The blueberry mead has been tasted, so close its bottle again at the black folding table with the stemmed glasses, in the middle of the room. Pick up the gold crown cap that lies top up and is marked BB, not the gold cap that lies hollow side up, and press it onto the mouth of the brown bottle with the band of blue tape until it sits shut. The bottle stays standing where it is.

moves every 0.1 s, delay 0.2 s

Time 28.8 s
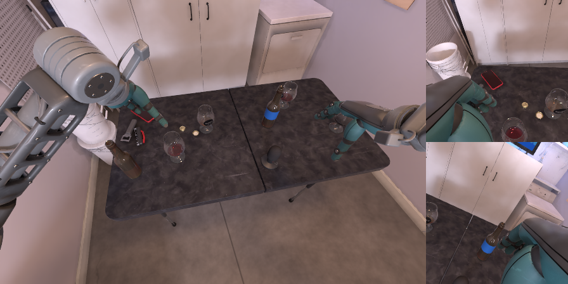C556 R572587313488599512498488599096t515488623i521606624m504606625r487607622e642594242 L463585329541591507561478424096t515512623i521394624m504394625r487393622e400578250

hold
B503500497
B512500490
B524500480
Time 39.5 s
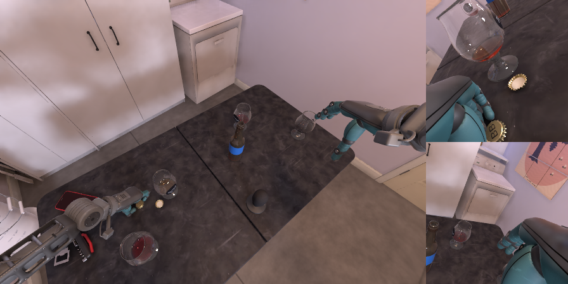C555 R574587315488599511498488599096t515488623i521606624m504606625r487607622e644594245 L429682297500600500439500421021t516478606i517429607m506457574r490460566e376597206

Lt499504500i500504500
Li500504500
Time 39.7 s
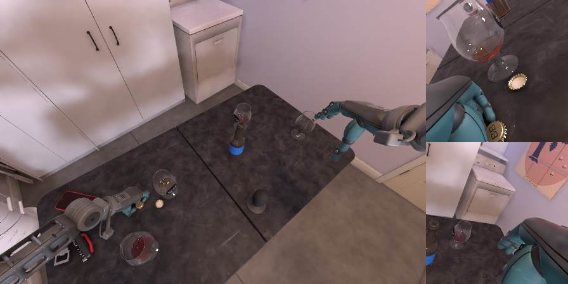C555 R574587315488599511498488599096t515488623i521606624m504606625r487607622e644594245 L429682297500600500439500421018t517477606i517432607m506457574r490460566e376597206

L500502500i501504500
Li500504501
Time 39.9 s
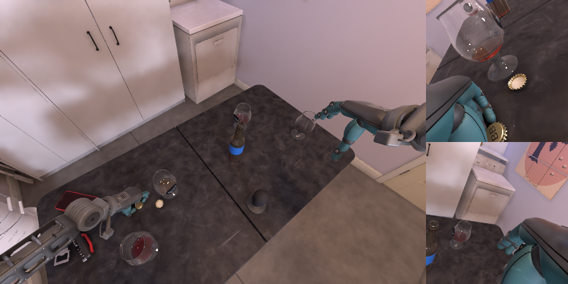C555 R574587315488599511498488599096t515488623i521606624m504606625r487607622e644594245 L429682297500600500439500421019t516479606i517433607m506457574r490460566e376597206

Li500504501
L500501499i500504500
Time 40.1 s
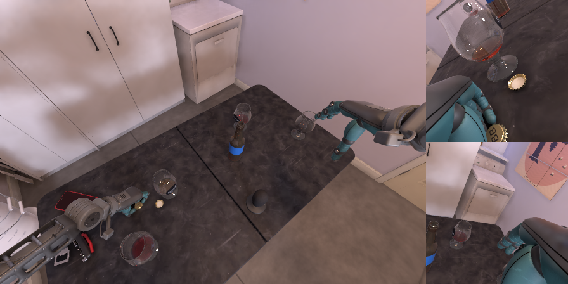C555 R574587315488599511498488599096t515488623i521606624m504606625r487607622e644594245 L429682297500600500439500421020t516481606i518435607m506457574r490460566e376597206

L499501499t500498500i500501500r500500499
Lt501495499i501503498m500500498r500499498
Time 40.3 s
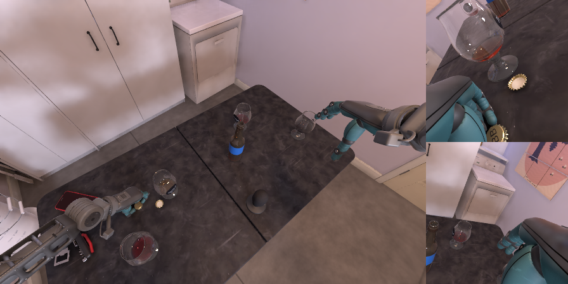C555 R574587316488599512498488599096t515488623i521606624m504606625r487607622e644594245 L430682298500600500439500421019t516481606i518438608m506457574r490460566e376597206

Lt501492498i501505497m500500497r500500497
Li501506497m500500497r500500497
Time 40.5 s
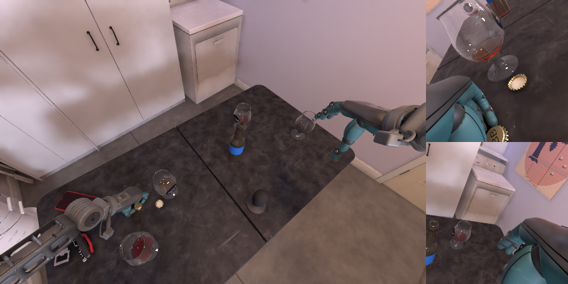C555 R574587315488599511498488599096t515488623i521606624m504606625r487607622e644594245 L429682297500600500439500421019t516481606i518438608m506457574r490460566e376597206

L500500500t500493498i501509496m500500497r500500497
L501498500t500493498i502511496m500500497r500500497
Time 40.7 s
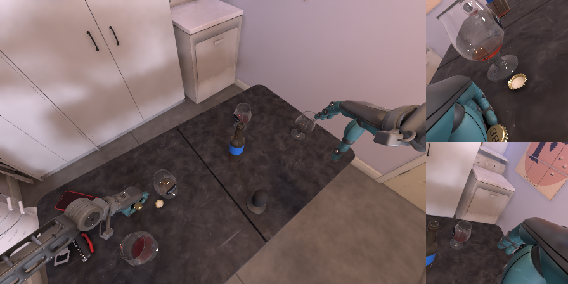C555 R574587315488599511498488599096t515488623i521606624m504606625r487607622e644594245 L429682297500600500439500421017t517478607i518436608m506457572r490460564e376597206

L501496500t499493497i502512495m500500497r500500497
L501489500501500500500m500500497r500500497
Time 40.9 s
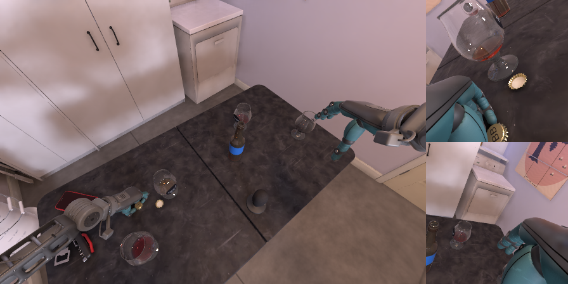C555 R574587315488599511498488599096t515488623i521606624m504606625r487607622e644594245 L429682297500600500439500421016t518477607i518436608m506457571r490460563e376597206

L500480500502500499500m500500497r500499497
L499470500503500499500
